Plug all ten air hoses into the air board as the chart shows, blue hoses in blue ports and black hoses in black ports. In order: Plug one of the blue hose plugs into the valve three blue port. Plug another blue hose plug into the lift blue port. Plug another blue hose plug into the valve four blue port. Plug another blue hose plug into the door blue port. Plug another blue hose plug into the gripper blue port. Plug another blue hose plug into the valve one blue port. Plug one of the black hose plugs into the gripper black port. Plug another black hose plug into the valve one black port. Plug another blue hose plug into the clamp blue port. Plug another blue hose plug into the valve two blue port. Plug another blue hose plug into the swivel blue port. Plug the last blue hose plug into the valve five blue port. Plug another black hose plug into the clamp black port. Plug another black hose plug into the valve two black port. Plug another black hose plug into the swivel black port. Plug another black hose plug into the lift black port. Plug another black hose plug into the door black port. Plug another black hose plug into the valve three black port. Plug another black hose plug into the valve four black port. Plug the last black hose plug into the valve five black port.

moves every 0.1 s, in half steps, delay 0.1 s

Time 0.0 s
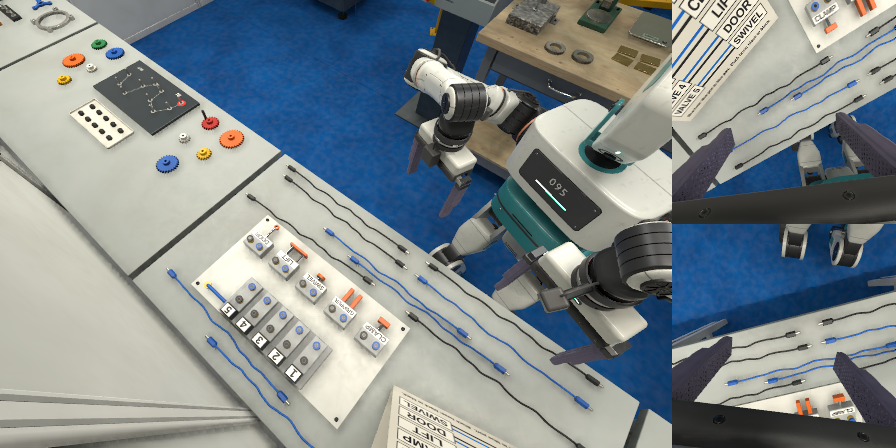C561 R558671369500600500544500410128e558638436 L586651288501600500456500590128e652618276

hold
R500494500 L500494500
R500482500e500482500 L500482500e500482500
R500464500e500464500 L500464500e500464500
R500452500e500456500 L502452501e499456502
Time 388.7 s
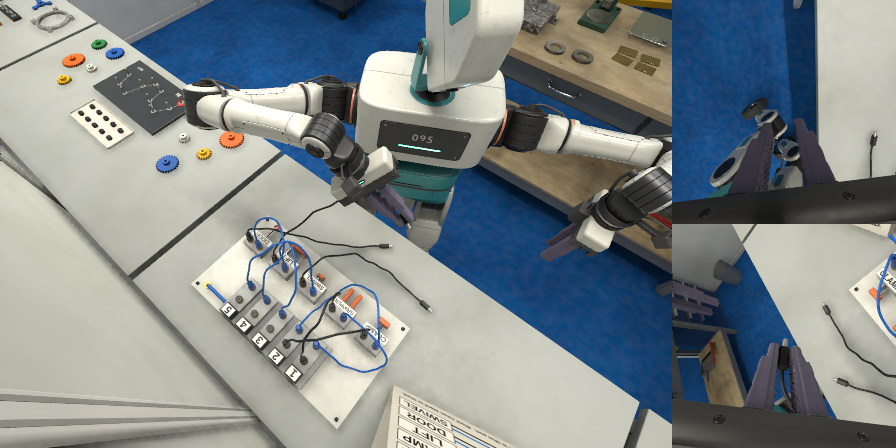C561 R540660343565574480424565493014e434628396 L628684335493600506440500420028e689645373

R441468511514528485500e470518567
R434470508515528483500
R431478509513526482500
R430484511513526482500
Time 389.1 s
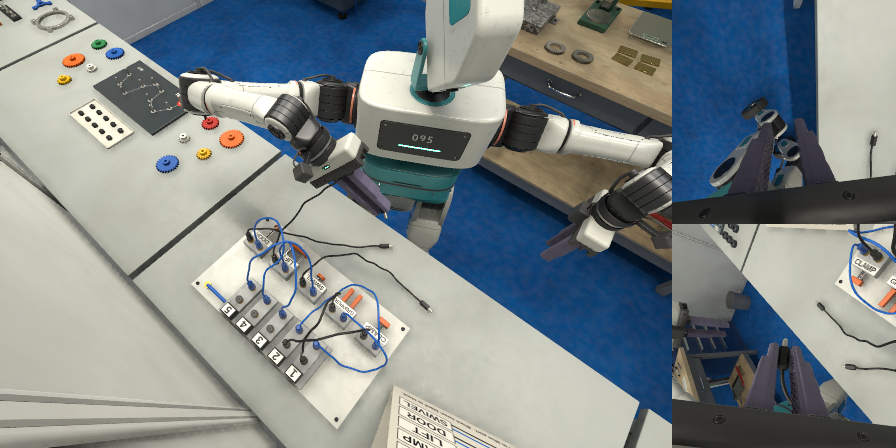C561 R526653346569568473434573517014e427633411 L628684335493600506440500420028e689645373

R427484513512526479500
R421486513510526478500
R412494511510526478500
R408500506510524478500
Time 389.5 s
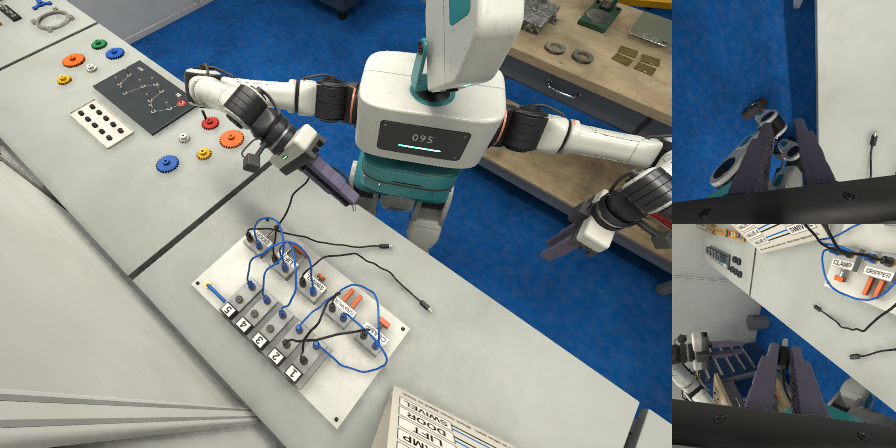C561 R510649348572559464452580535014e423643428 L628684335493600506440500420028e689645373

R407504504509522478500
R404506500507522477500
R404514500506520478500
R407522499505518480500
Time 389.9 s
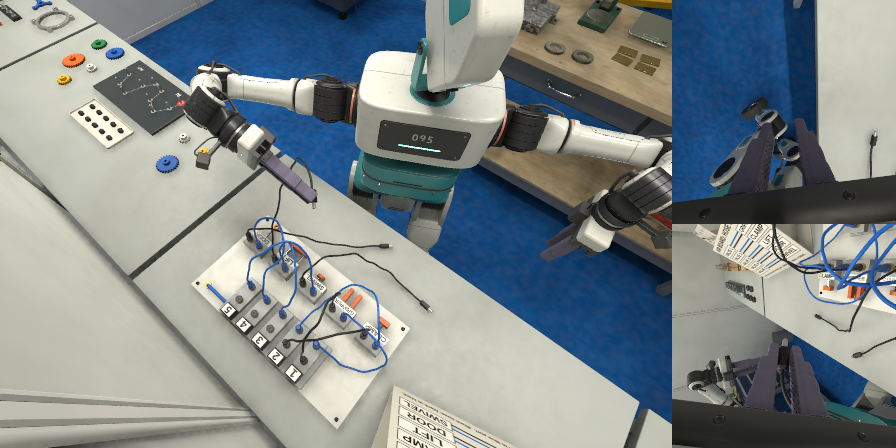C561 R486650349575547453478585548014e425655448 L628684335493600506440500420028e689645373

R409530496504518482500e512526539
R410534489504516482500 Le500498500
R412540480505516480500e506510514
R417548475507516481500
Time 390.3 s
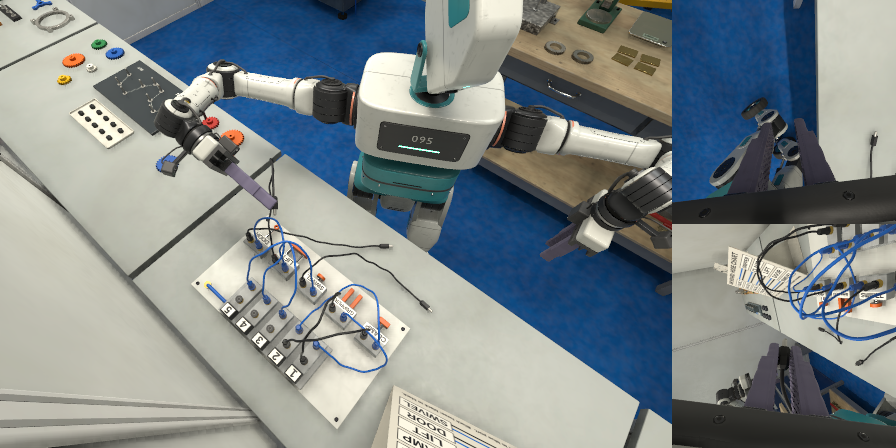C561 R468655348575538446495585552014e427658454 L628684335493600506440500420028e689645373

R421552471508516484500
R430556466511516486500
R439562457516516485500
R448566446520516485500
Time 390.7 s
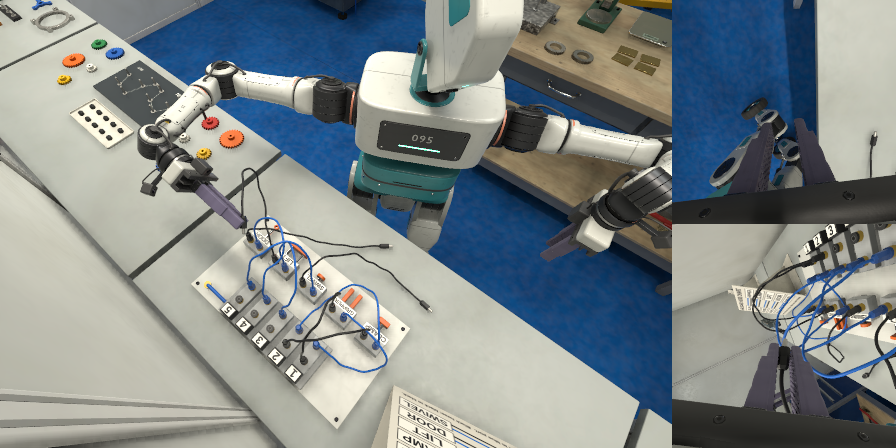C561 R450667342573531439513581557014e426657453 L628684335493600506440500420028e689645373

R464570442526516488500
R480570441529514492500
R496566440532512493500
R512562439534510494500e492480429
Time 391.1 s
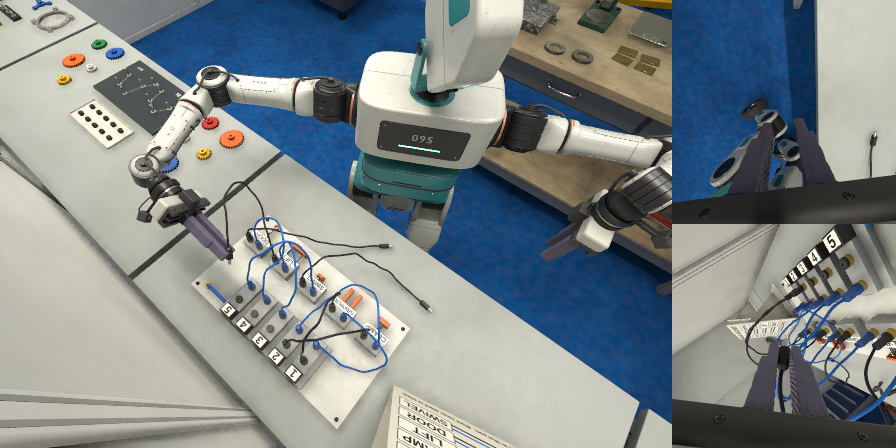C561 R442682330570536438527567569014e423654441 L628684335493600506440500420028e689645373

R519556443536506495500
R523552449537504498500
R529548450536502500500e506480414
R533540450536500500500 Le498504499
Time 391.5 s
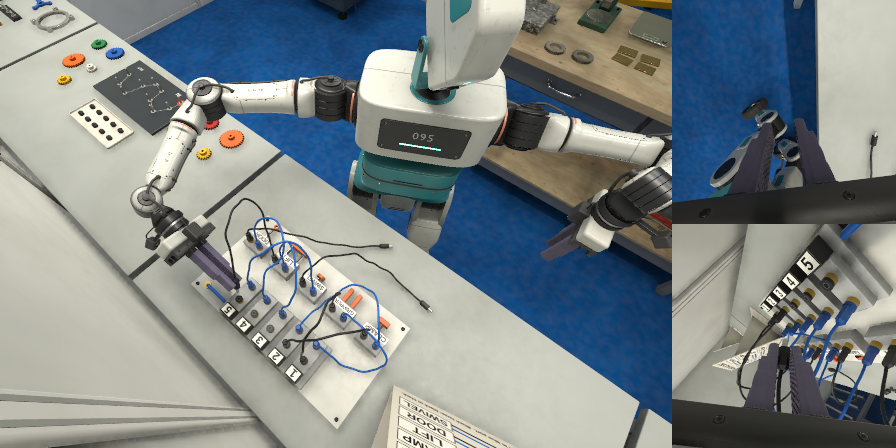C561 R446695317569549447533545583014e422651424 L628684335493600506440500420028e689644373

R539538452537498502500e521482401
R540540455537496502500
R541532457533494500500
R540538464533494500500
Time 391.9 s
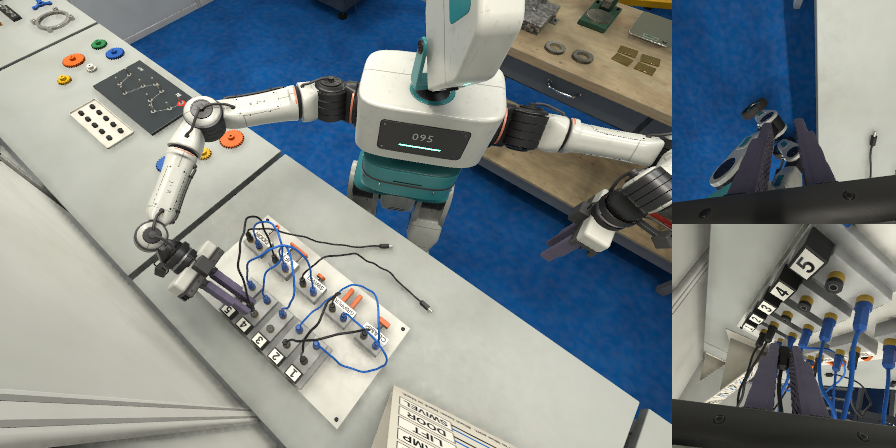C561 R454703306570562463531520593014e427647402 L628684335493600506440500420028e689644373

R533528469526494501500
R524520478517496502500
R512512490508498502500
R504504497
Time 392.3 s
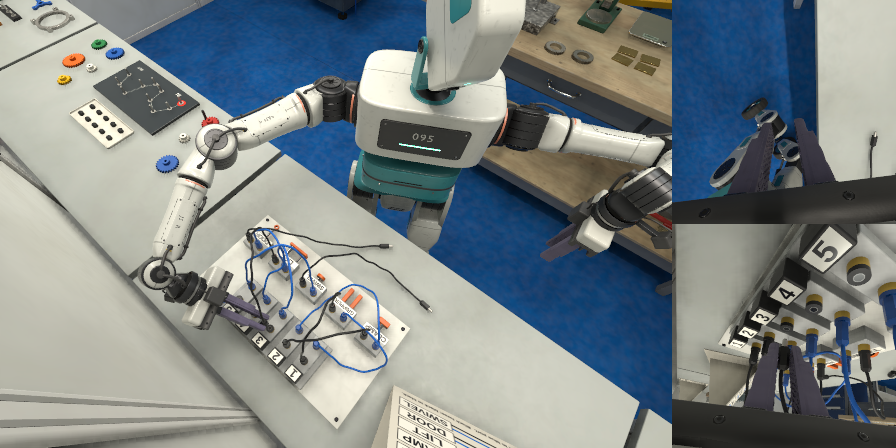C561 R461710300571568480527501596014e437649383 L628684335493600506440500420028e689644373

hold
hold
R500504500
R500506500502500501500
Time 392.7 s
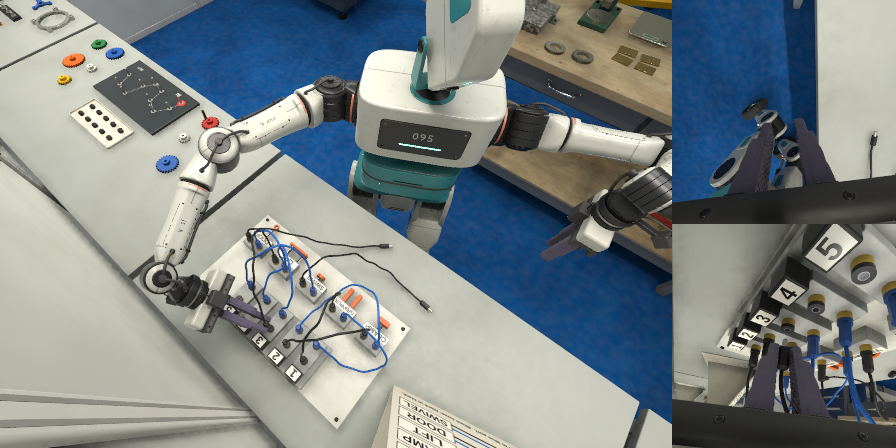C561 R462711299570568481526500596014e438649382 L628684335493600506440500420028e689644373

R500506500
R500502500
hold
hold
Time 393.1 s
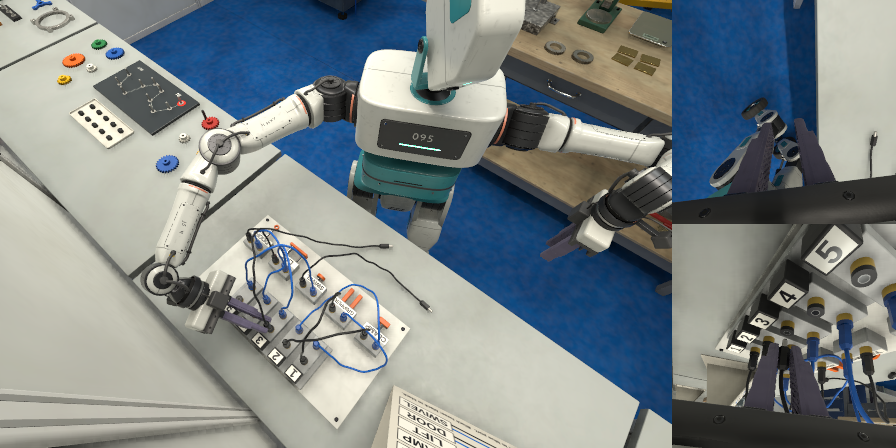C561 R462712299570569481526500596014e438649382 L628684335493600506440500420028e689644373

R502502501
R502504501
R501508503
R501508503
R501508503
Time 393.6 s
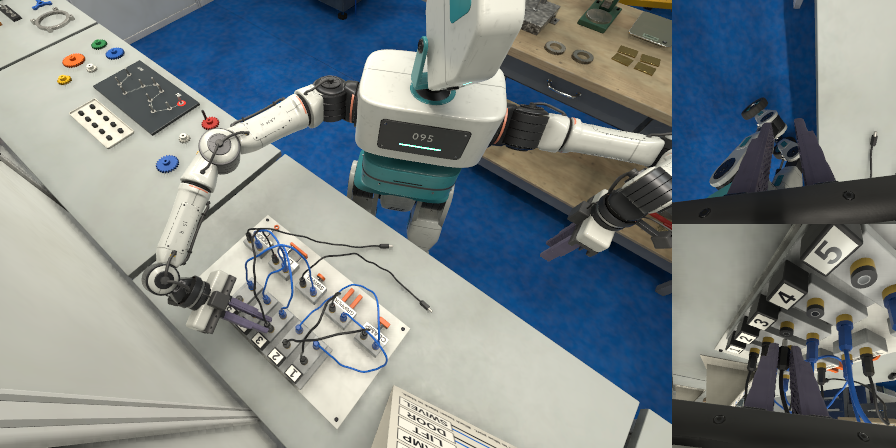C561 R462713299570569481526500596014e438650382 L628684335493600506440500420028e689644373

R500506500
R501506498
R501506498
R501506498
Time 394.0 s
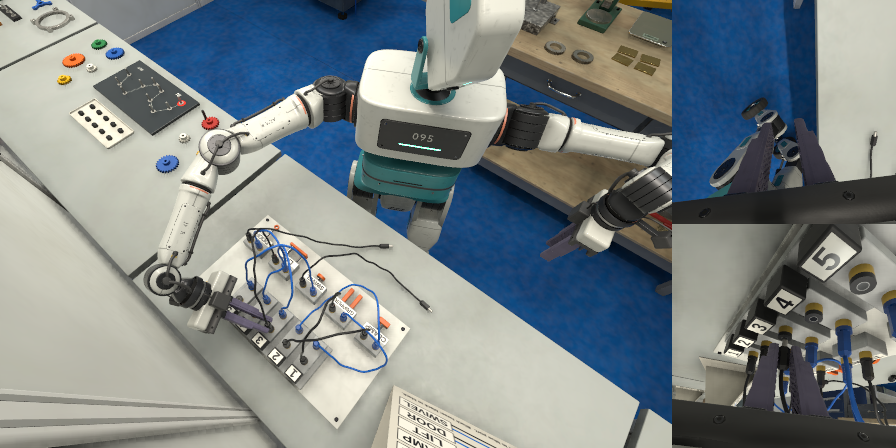C561 R462714300570569481526499596014e438650382 L628684335493600506440500420028e689644373

R501504498
R503504499
R503506499
R503506499
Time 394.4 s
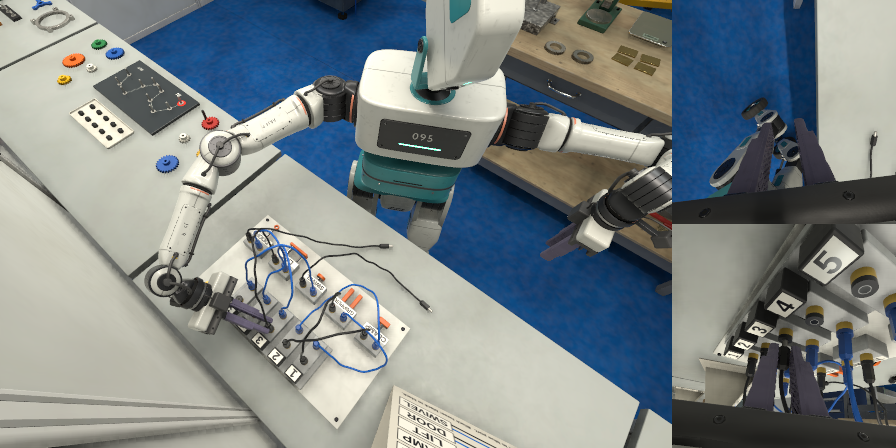C561 R462715299570569481526500596014e438651382 L628684335493600506440500420028e689644373

R502508501
hold
hold
hold
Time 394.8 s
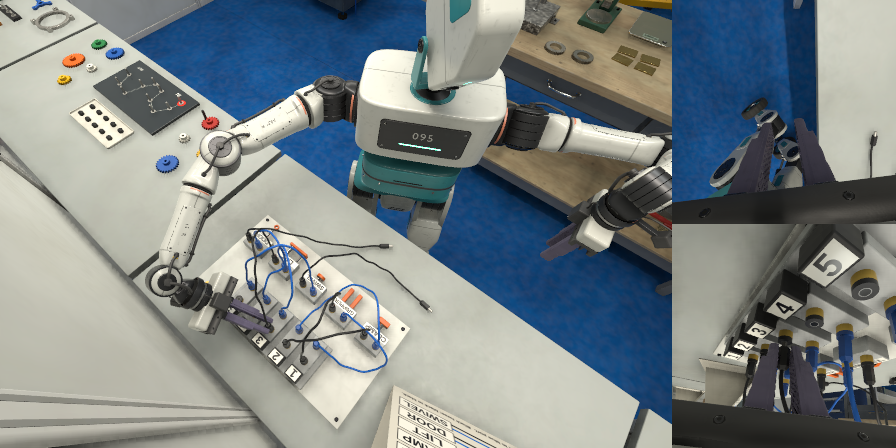C561 R462715299570569481526500596014e438651382 L628684335493600506440500420028e689644373

R501506498
R503508499
R503510499
R503510499
R501512498
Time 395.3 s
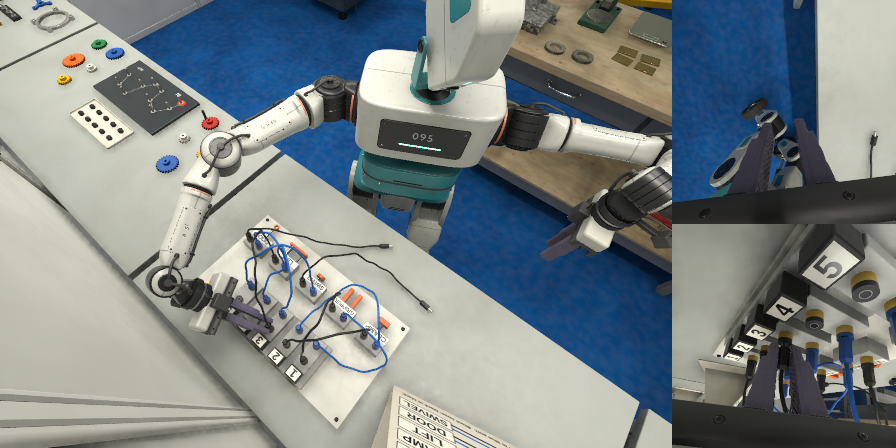C561 R462716299570569481526500596014e438652381 L628684335493600506440500420028e689644373

R503514499
R503516499
R503518499
R503520499
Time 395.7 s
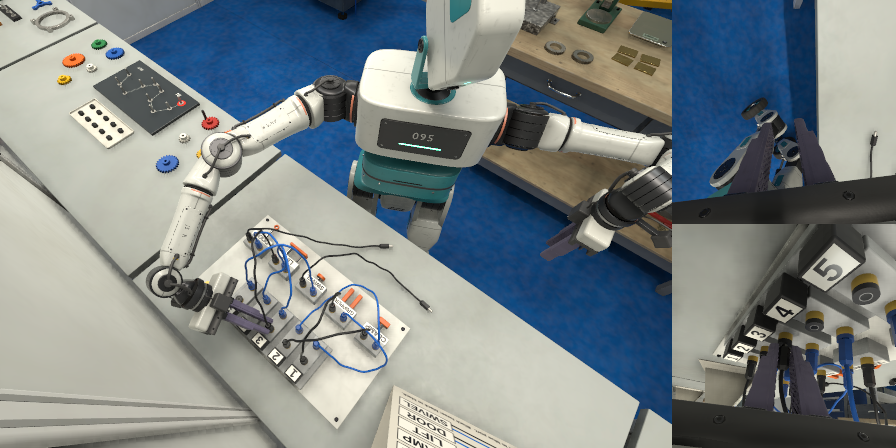C561 R462716299571568481526500596014e438652381 L628684336493600506440500420028e689644373

R503522499502500501500
hold
R503518499
R503518499
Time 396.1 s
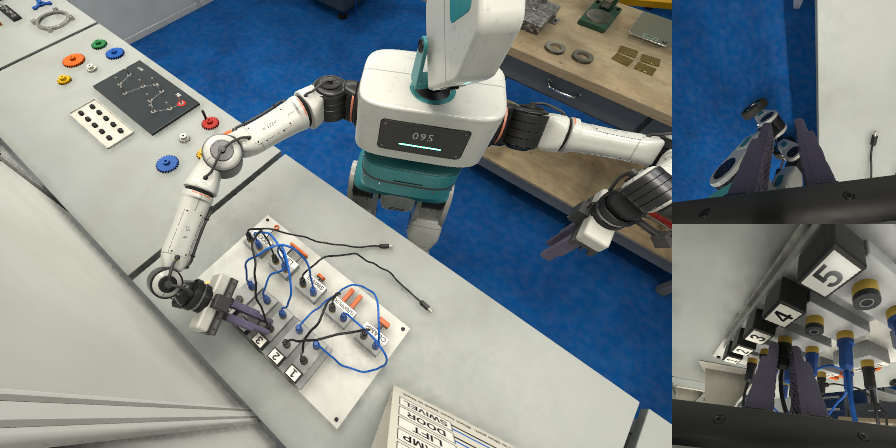C561 R462718299571568481526500596014e439653381 L628684335493600506440500420028e689644373

R503522499
hold
hold
R504514500
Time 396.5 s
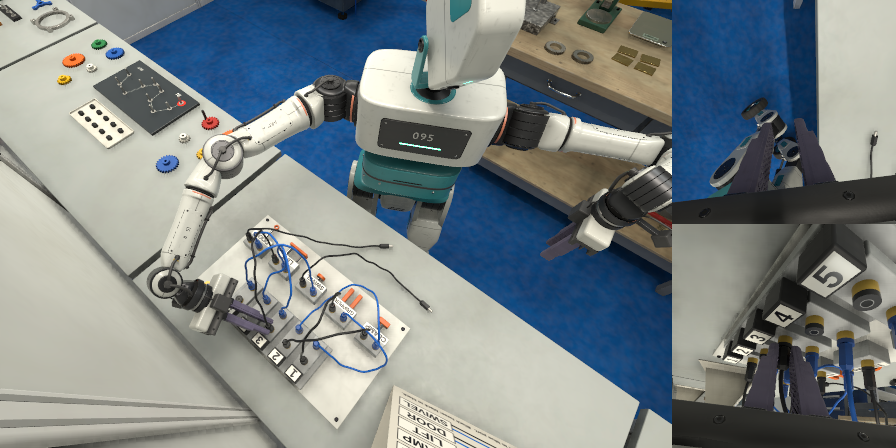C561 R462718299571567481527500596014e439654381 L628684336493600506440500420028e689644373

R504504500
R504498500
R504494500
R504492500
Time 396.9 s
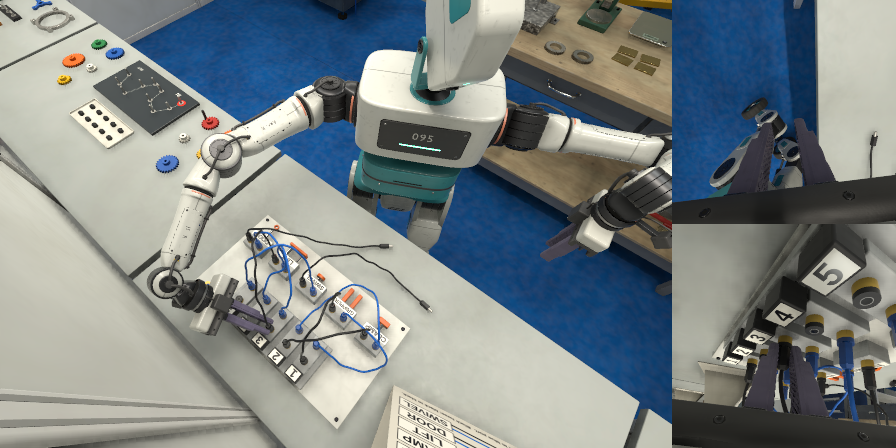C561 R462718299570569481526499596014e438653381 L628684335493600506440500420028e689644373

hold
hold
R500498500500500500500
hold
hold
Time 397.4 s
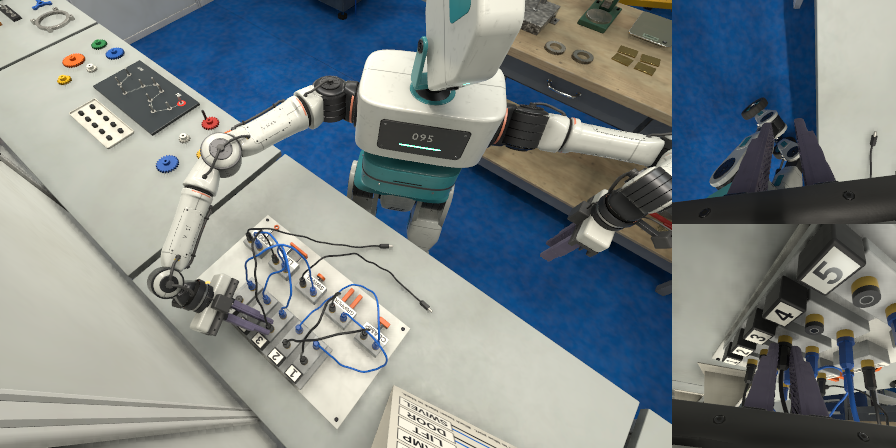C561 R462718299570569481527499596014e438652381 L628684335493600506440500420028e689644373

hold
R500500500
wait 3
R500500500500500500515
R500500500500500500508
hold
hold
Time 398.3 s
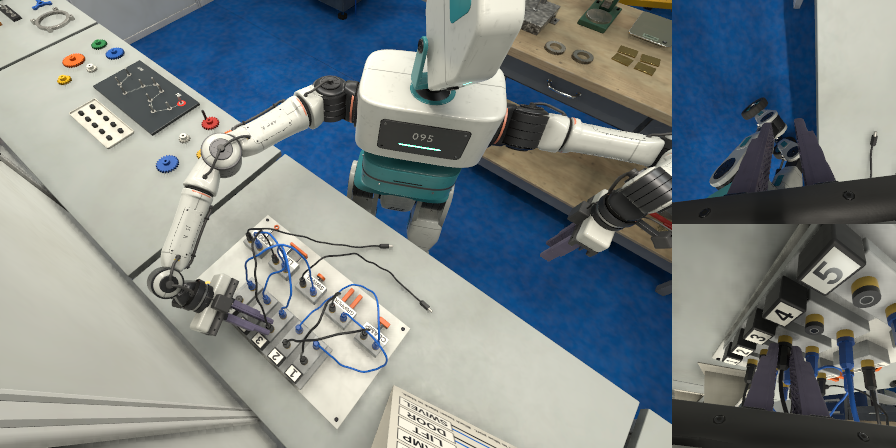C561 R462718299570569481527499596025e438652381 L628684335493600506440500420028e689644373

hold
hold
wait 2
R496492503
R491482505499500497500
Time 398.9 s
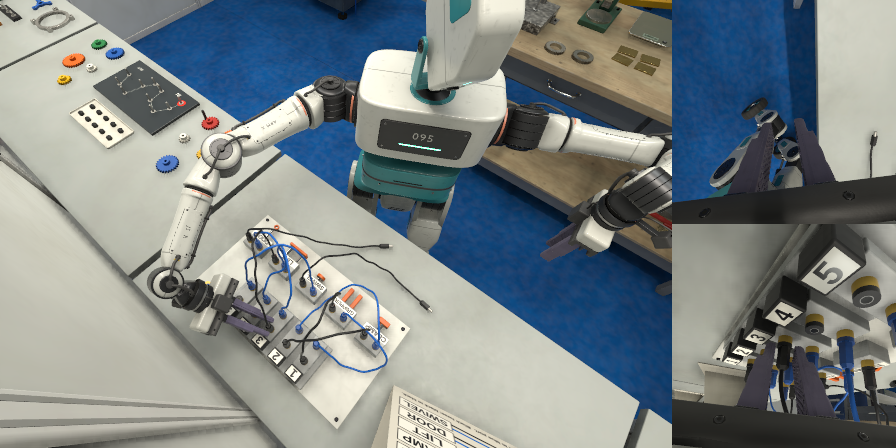C561 R462717299570569481527499596022e438652381 L628684335493600506440500420028e689644373

R481474506
R472468507499498502500
R469456509497496507500
R469446514495492511500
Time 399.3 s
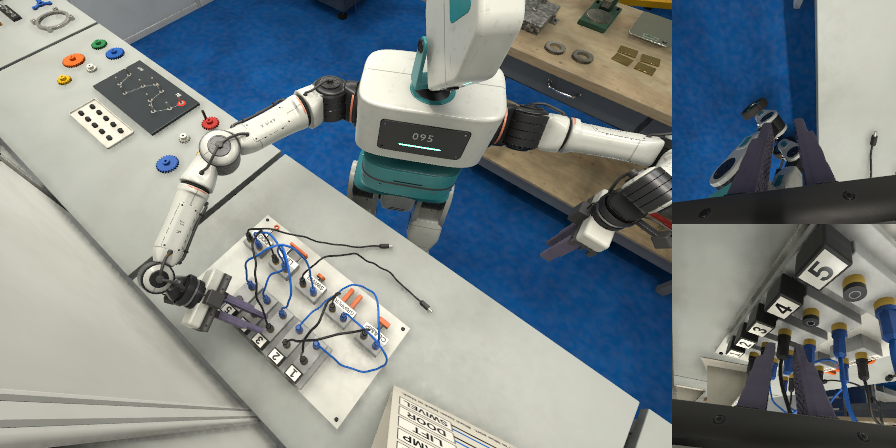C561 R458712301570569481526500597022e438651382 L628684335493600506440500420028e689644373

R466434519489488517500
R465424521486484524500
R468420525485480526500
R471420524486478524500
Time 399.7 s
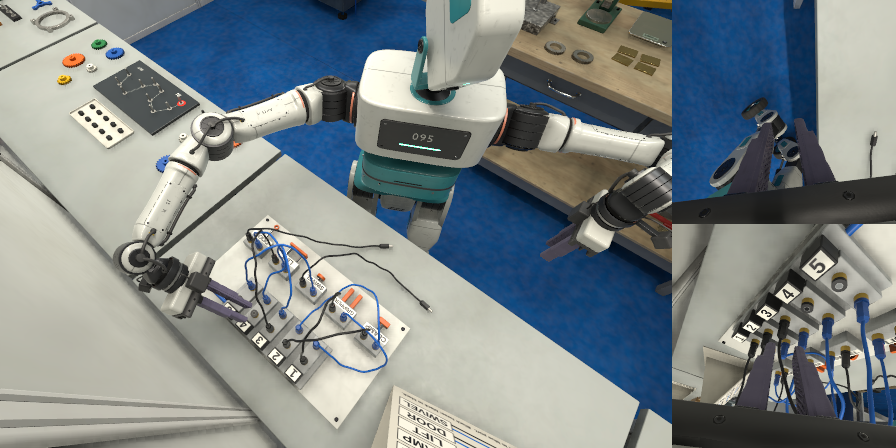C561 R451698304562576481517510598022e435641388 L628684335493600506440500420028e689644373

R473424527486476524500
R480428532487474523500
R487432531488474521500
R492438530488474521500e500462527
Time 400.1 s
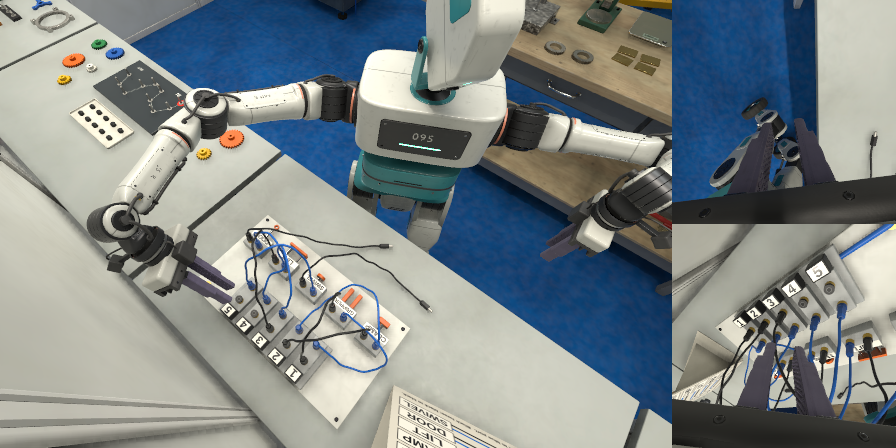C561 R444679311549585482493524597022e433630395 L628684335493600506440500420028e689644373

R499444529486472520500
R504448529487470518500
R508450529488470516500
R510454529488470516500
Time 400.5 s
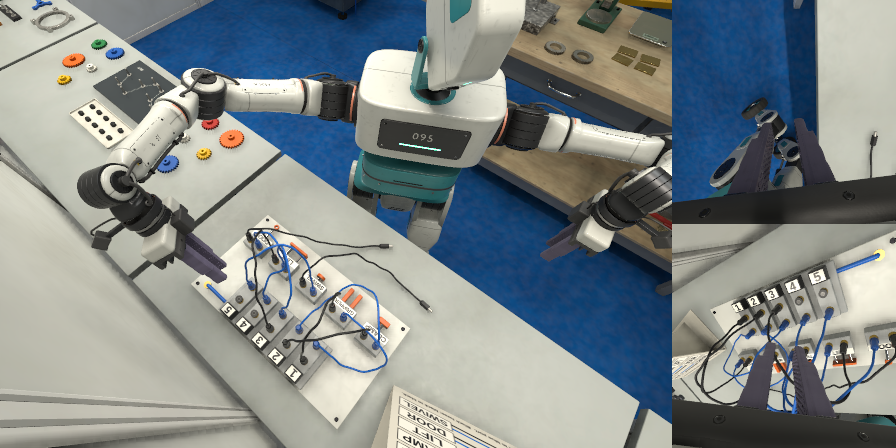C561 R444668317541590482472531591022e433625400 L628684335493600506440500420028e689644373

R515460529489468514500
R521468526489468514500
R524474523489468513500
R526476524488468512505
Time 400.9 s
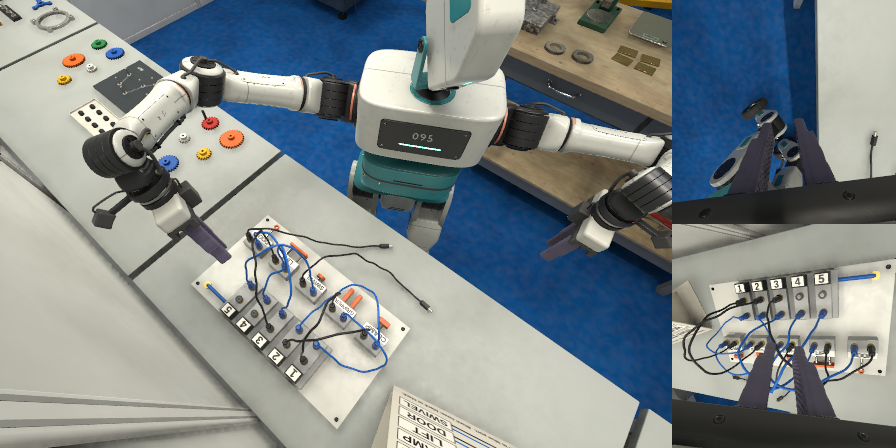C561 R447659323534593482447534578022e432622406 L628684335493600506440500420028e689644373

R531482524488468512500
R534484526488468510500
R538486527488468510500
R538488527487466509500e495498524
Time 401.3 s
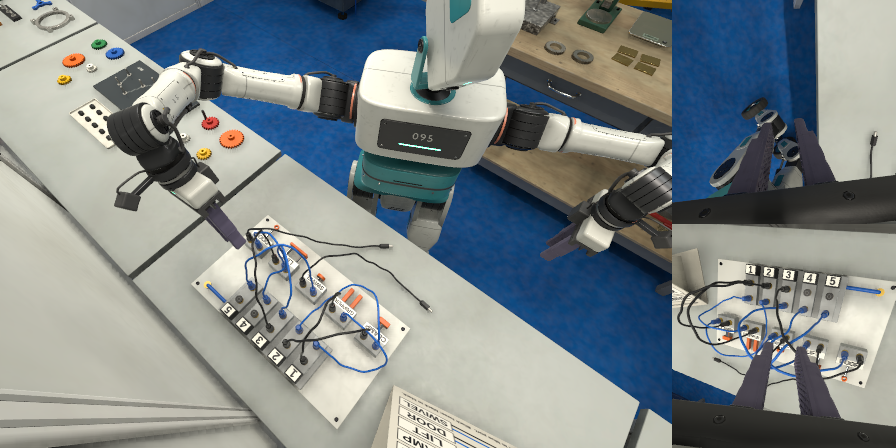C561 R455654330529594481425535556027e431621412 L628684335493600506440500420028e689644373

R541496526488466507500
R546502524486466506500
R545504522487466505503
R542504523487468505500
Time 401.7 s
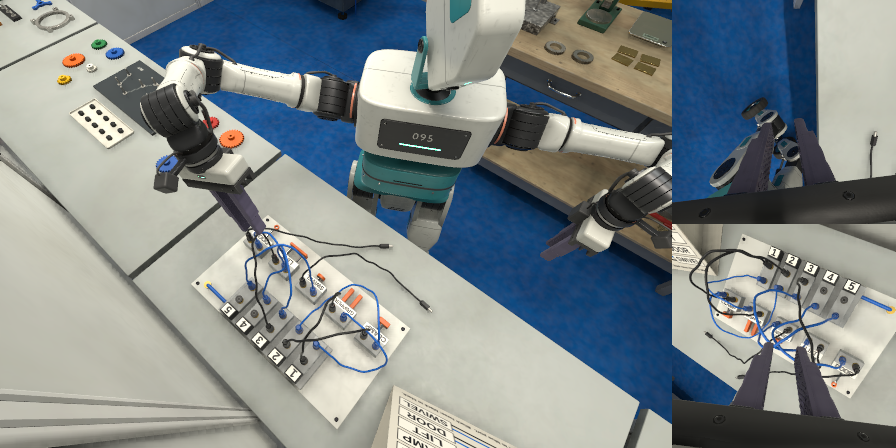C561 R463653335528594478412534534027e429622416 L628684335493600506440500420028e689644373

R543510521487468505500
R546516520488466503500
R547520518488466503503
R545520517486466502497
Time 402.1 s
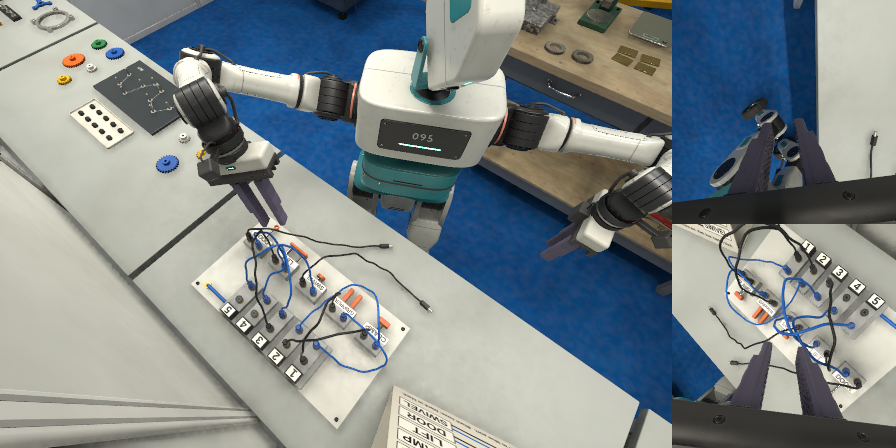C561 R474656340531592476405532504030e427626419 L628684335493600506440500420028e689644373

R546522520485466499500
R549526522487464500500
R550530520487466500500
R551532518487468498500e495514511
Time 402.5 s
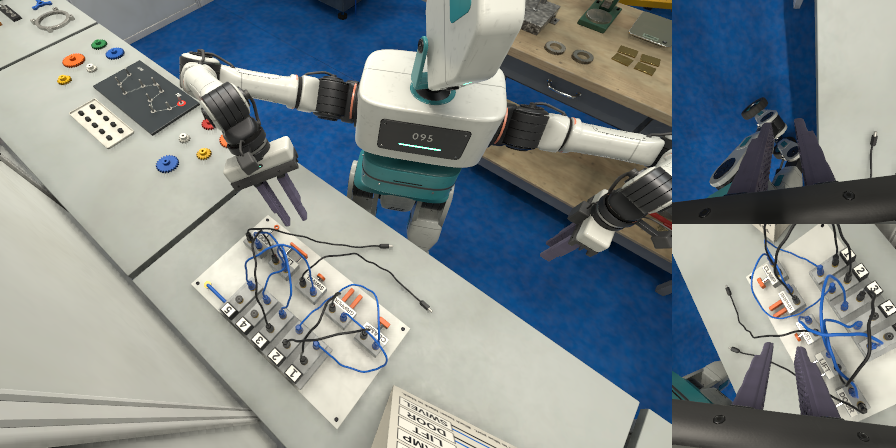C561 R484661344535590475407530478027e426630421 L628684335493600506440500420028e689644373

R552536516486466497500
R554540517486466497500
R553544519487466496500
R554546522487466496500
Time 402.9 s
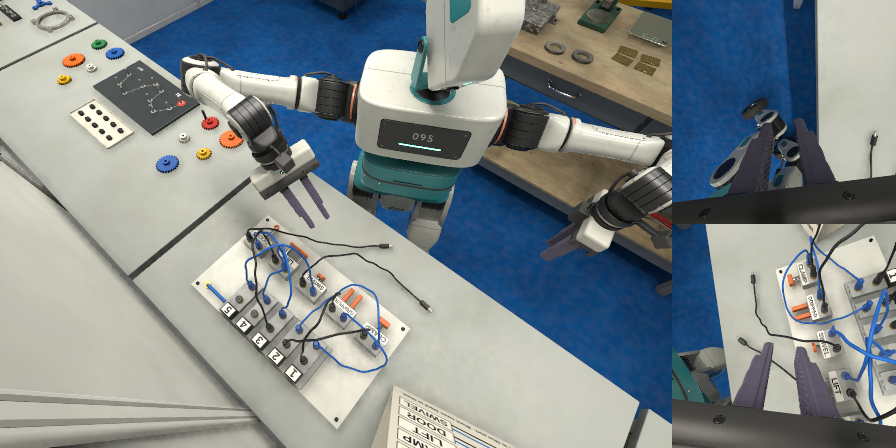C561 R497670348543587475418527449027e425634423 L628684335493600506440500420028e689644373

R555548520487466496500
R555548515487466496500
R555552515488466497500
R557554516488466497500e502504483
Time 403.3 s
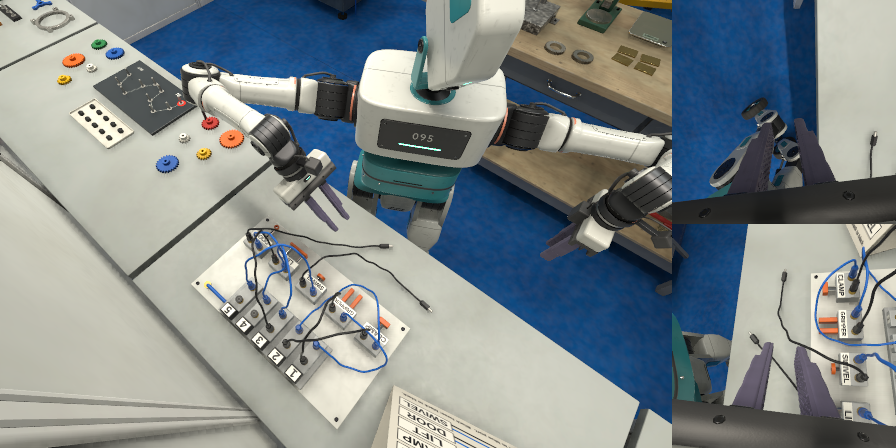C561 R508679352551583478433523429027e424637422 L628684335493600506440500420028e689644373

R557556519487468494500 Le500500500
R557558519486468493500
R555562520485466495500
R551566518485466495500
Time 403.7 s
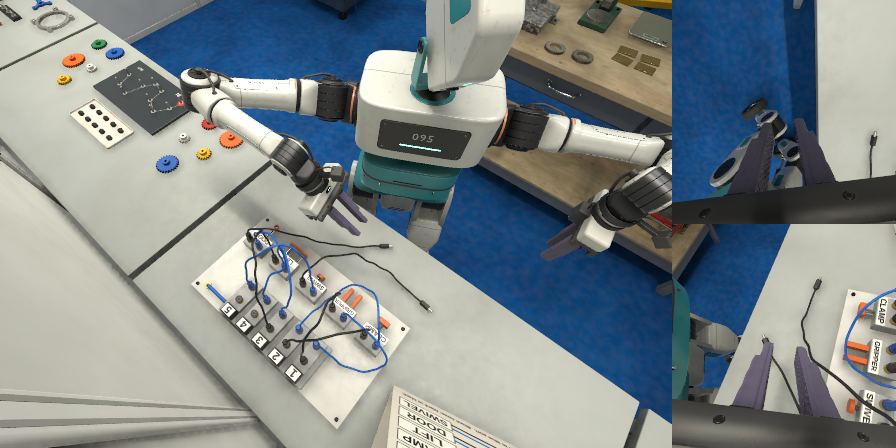C561 R520692356559579485454517413027e425637416 L628684335493600506440500420028e689644373

R550568515486466493500
R549570517486468493500
R546568516485472495500
R540564513485474495500
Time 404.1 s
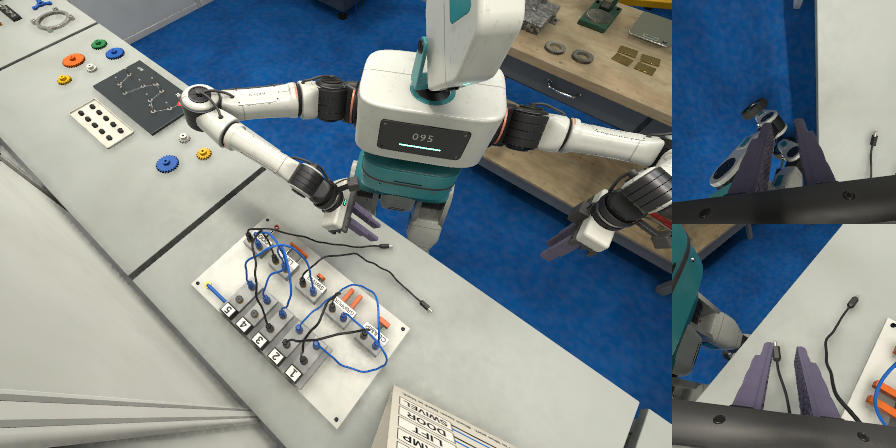C561 R532707360565575492479508402027e426642406 L628684335493600506440500420028e689644373

R531558509489480495500
R521548508495488497500
R510532503
R502518501
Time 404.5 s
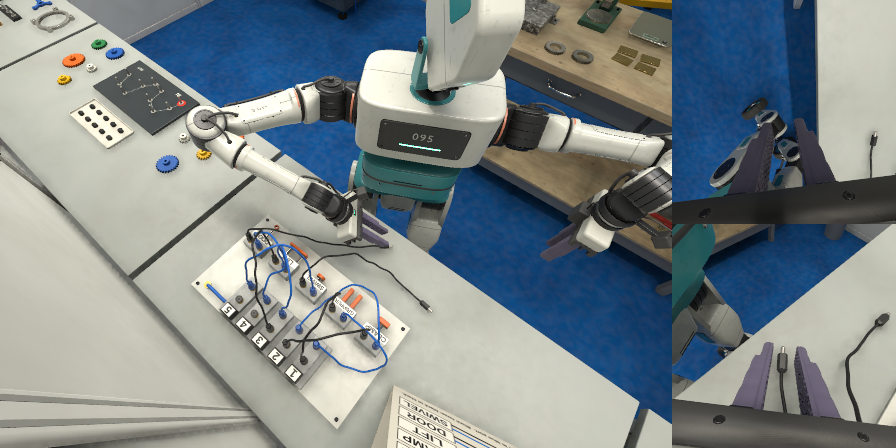C561 R540721362569573497496500400027e429649396 L628684335493600506440500420028e689644373

R498508499
hold
hold
hold
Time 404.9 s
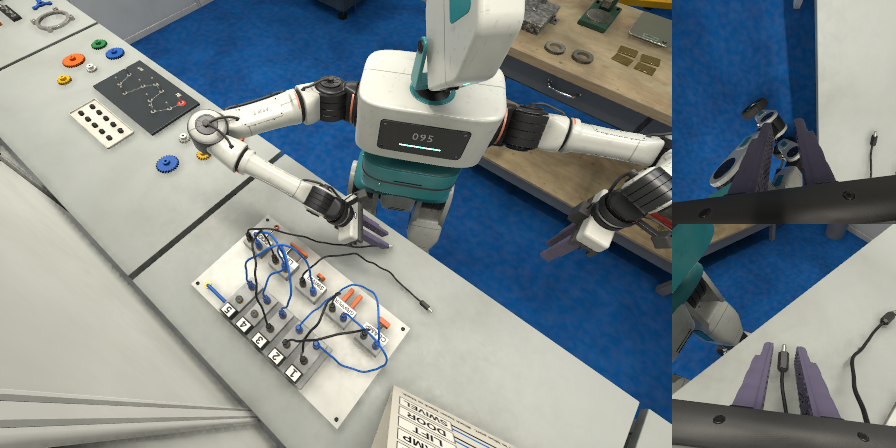C561 R540723362569573497495500400027e429649396 L628684335493600506440500420028e689644373

R503502499
R505508498500498500500
R505516498500496500500
R506520496500496500500
R505522498
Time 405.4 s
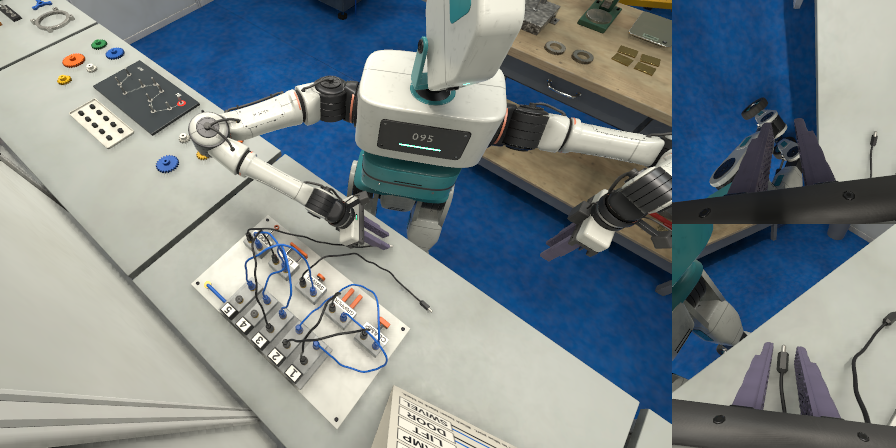C561 R540724362569573498497500400027e430650394 L628684335493600506440500420028e689644373

R503522499499498502500e507502486
R501516498
R501512498500498500500
R500510500
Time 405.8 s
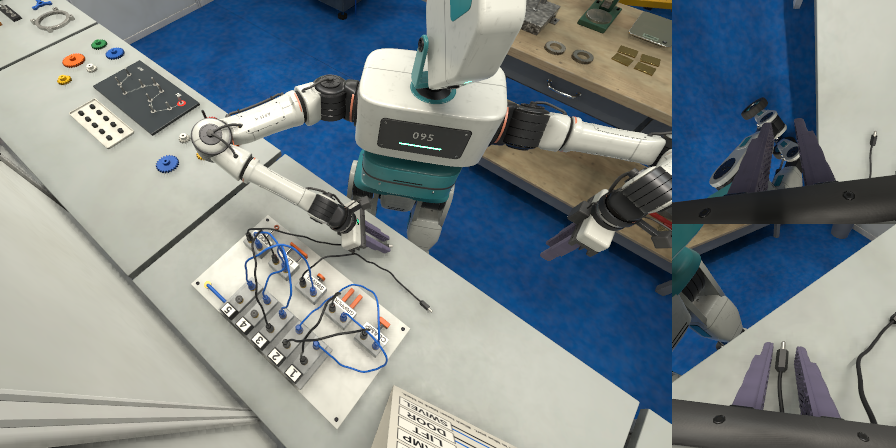C561 R541729361568573499498500400027e432651391 L628684335493600506439500420028e689643374

R498506499
hold
hold
R499500502500500500473
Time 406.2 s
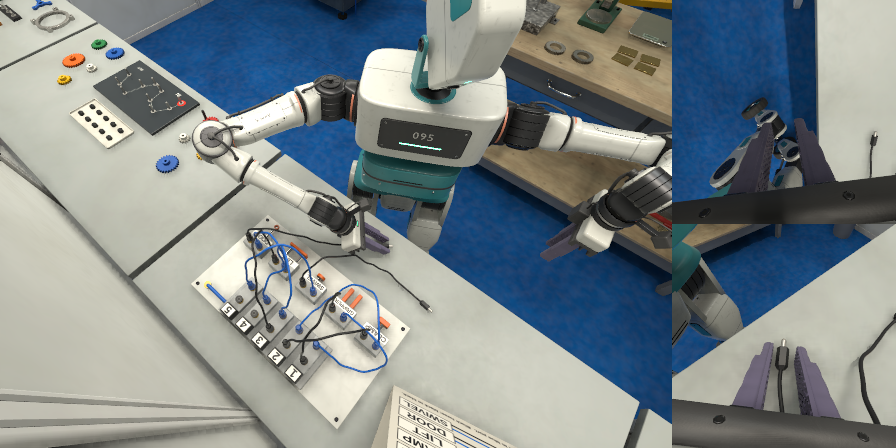C561 R541730361568573499499500400027e432652391 L628684335493600506440500420028e689643374

hold
hold
hold
hold
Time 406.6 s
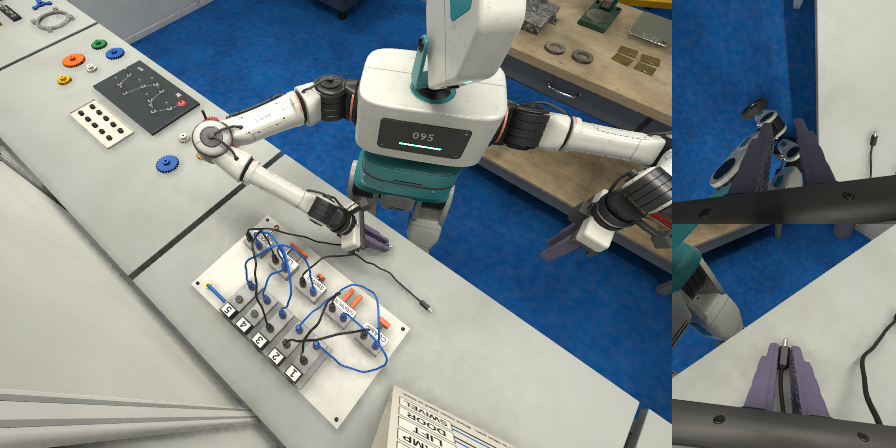C561 R541730361568573499499500400014e432652391 L628684335493600506440500420028e689643374

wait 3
R501492498
R504484497502502501500
R505474494505508503500
R508464488508514506500
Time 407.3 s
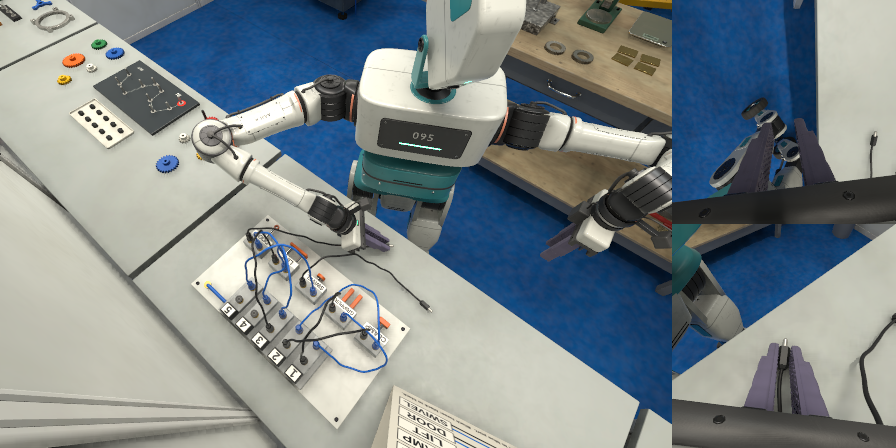C561 R541728361568573499497501400014e432650391 L628684335493600506440500420028e689643374

R511456481514520509500
R514450476518524509500e522448473
R512450475518526509500
R510452476519528507500
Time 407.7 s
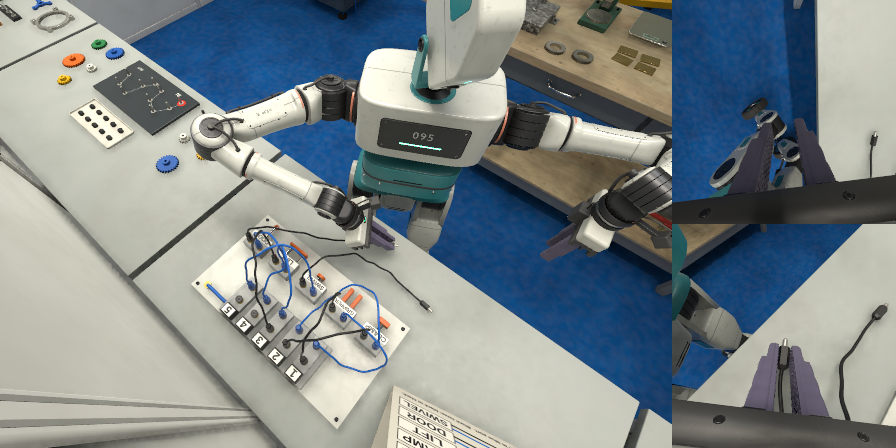C561 R544719357564577497484510402014e435642387 L628684335493600506440500420028e689643374

R508454479520530505500
R505454480520530505500
R502454481520530505500
R497456483521530503500
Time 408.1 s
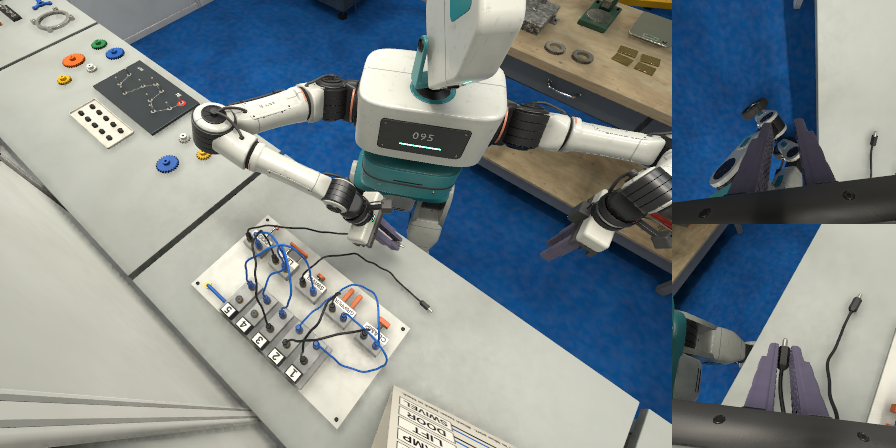C561 R545709352558581495461523411014e439633384 L628684335493600506440500420028e689643374

R494458486520532501500
R490458488520532501500
R486460491520532501500e501470521
R484462492518532500500
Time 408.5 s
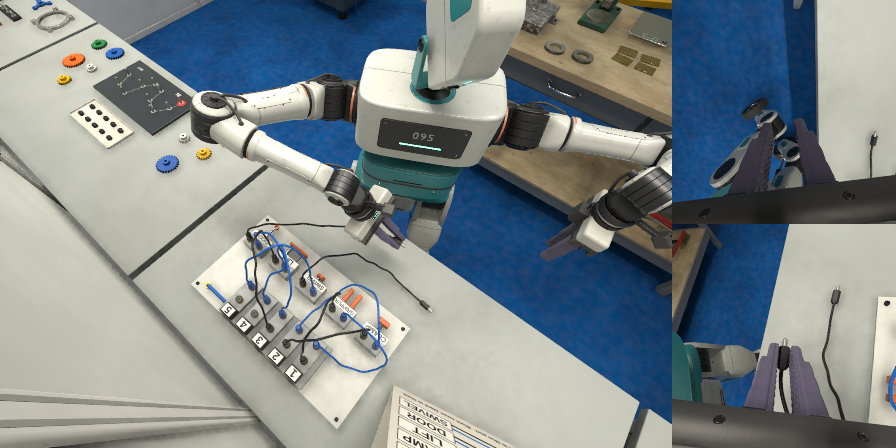C561 R544699349556583494441535427014e440627385 L628684335493600506440500420028e689643374

R480462495517530497500
R479464497518530495500
R476468499518530495500
R475470501515532496500
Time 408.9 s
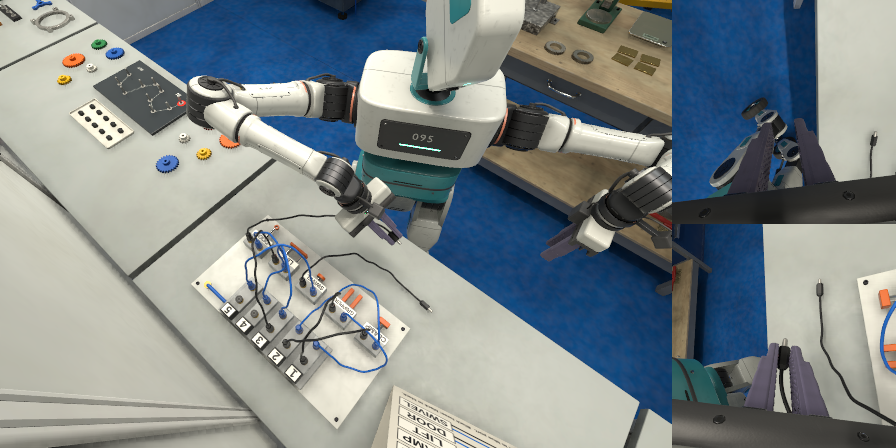C561 R540690348556583492427545449014e439623392 L628684335493600506440500420028e689644373

R474472503516532494500
R471474504516530494500
R468474507514530494500
R464474509515532492500
